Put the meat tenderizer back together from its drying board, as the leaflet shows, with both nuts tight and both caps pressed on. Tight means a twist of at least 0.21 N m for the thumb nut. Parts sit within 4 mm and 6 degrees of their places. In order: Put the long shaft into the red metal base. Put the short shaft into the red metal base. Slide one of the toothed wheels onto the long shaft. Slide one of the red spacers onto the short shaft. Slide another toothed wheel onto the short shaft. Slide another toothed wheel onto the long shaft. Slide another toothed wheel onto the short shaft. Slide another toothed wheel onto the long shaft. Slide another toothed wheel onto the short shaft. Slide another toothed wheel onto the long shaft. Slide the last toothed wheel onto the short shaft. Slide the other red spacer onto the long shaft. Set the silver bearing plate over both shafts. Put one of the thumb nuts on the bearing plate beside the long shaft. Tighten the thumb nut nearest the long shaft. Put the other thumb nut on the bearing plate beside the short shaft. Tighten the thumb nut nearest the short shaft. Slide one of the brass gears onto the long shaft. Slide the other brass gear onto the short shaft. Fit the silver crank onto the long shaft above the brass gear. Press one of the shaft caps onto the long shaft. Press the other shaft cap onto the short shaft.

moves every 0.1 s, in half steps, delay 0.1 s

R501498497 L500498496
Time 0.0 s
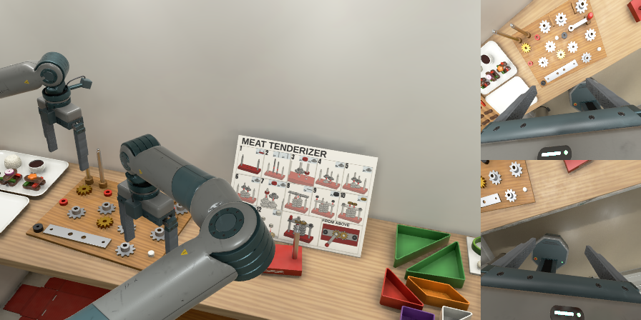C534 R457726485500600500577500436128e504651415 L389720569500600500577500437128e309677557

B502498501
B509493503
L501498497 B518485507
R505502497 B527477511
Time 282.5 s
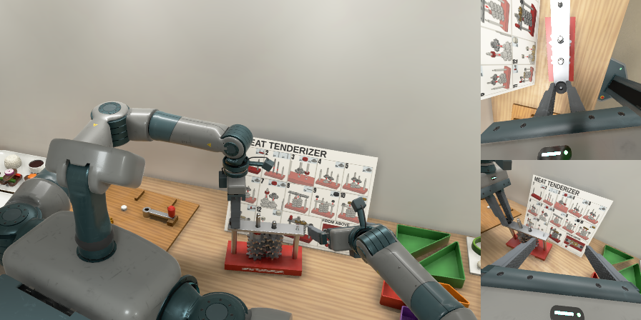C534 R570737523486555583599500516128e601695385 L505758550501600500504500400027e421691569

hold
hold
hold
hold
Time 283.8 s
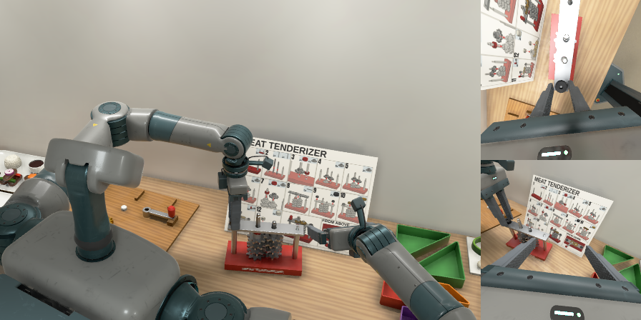C534 R570737523486555583599500516128e601695385 L504758550500600500520500402038e422691569

L496498499500356500500
L498498499499350498500
L498498499499350498500e499492498
L498498499499348498500
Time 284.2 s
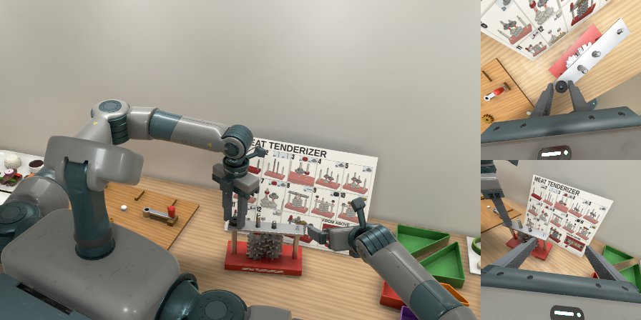C534 R570737523486555583599500516128e601694385 L504758549500600500581500441038e422690569

L498498499500350500500
L498496499500348500500
L498496499500350500500
L496498499500350500500
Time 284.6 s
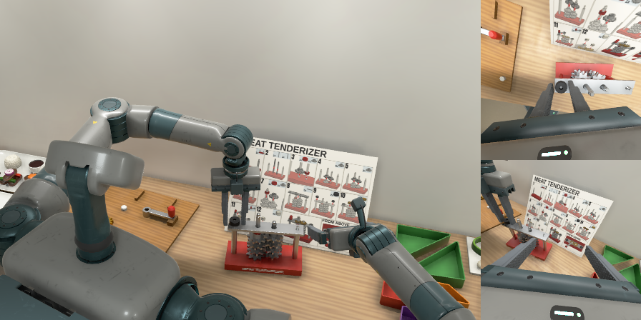C534 R570737523486555583599500516128e601696385 L504758549500600501598500518038e422688569

L496500499499350498500
L496500499499348498500e500488500
L496500499500348500500
L498498499500348500500
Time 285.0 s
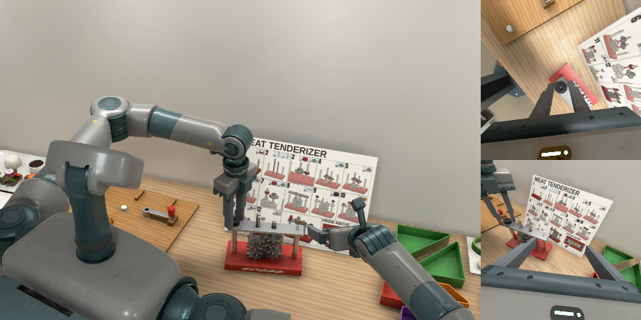C534 R570737523486555583599500516128e601696385 L504758548500600500554500584038e422687569

L498498499500350500500
L499496498500350500500
L498496499500350500500
L498498499500350500500e503486497
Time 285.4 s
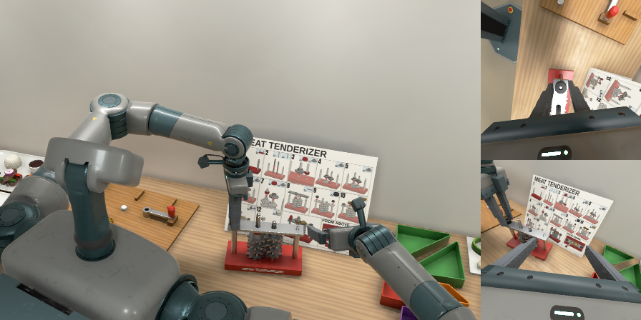C534 R570737523486555583599500516128e601695385 L505758549499600500476500597038e422685569

L498498499502348499500
L498500499502348499500
L498498499500348500500
L498498499500350500500
